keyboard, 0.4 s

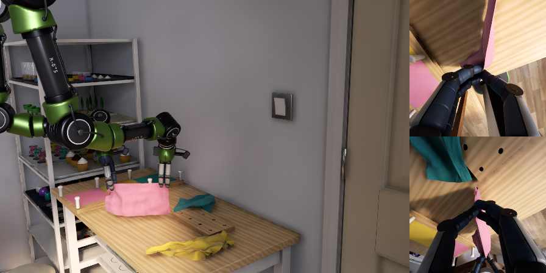R -158 473 1402, -10 99 0, 1 0 -100, 0, tips 0 -5 146, 12 4 147, -12 4 147. L -350 475 1396, 13 99 0, 16 -2 -99, 0, tips 0 10 145, 12 2 146, -12 -1 146. Base. Camera 1383, -1 21 98, 100 3 0

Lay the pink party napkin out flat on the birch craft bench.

R> a3 r1 s6 i1 e9 j1 L> d1 w26 k1 e6 l2
